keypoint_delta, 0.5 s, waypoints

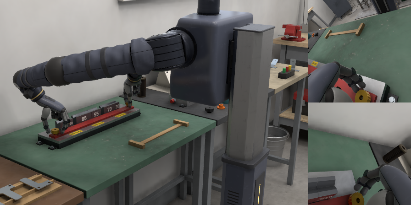R -104 630 1947, 0 100 0, -20 0 98, 34, tips 16 22 124, 24 71 125, 6 70 125, -10 42 57, -22 41 52. L -362 630 1603, 0 100 -1, -98 -1 -22, 34, tips 14 -22 124, 24 -71 125, 6 -71 125, -10 -42 57, -21 -41 52. Base. Camera 689, 0 31 95, 100 -1 0

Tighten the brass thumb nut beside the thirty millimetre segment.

R501500498543500535454500466t499500500i500500500m500500500r500499506l500498506 L500499500536501457465501545t500500499i500500500m500500500r500501505l500502507 B500500500
